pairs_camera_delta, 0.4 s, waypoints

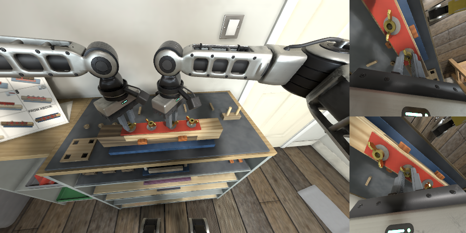R -12 18 408, 0 70 71, -57 59 -58, 18. L -155 26 398, 0 71 71, -57 58 -58, 18. Base. Head 0 45. Camera 420, 0 -71 -71

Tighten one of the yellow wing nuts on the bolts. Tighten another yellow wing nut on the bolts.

R: position x=+0 y=+1 z=-2 rotation rx=+0.0 ry=+25.8 rz=+26.1 grip=+34 | L: position x=+0 y=+1 z=+0 rotation rx=-0.2 ry=+26.4 rz=+26.4 grip=+31 | base forward=+0 left=+0 turn_left=+0.0
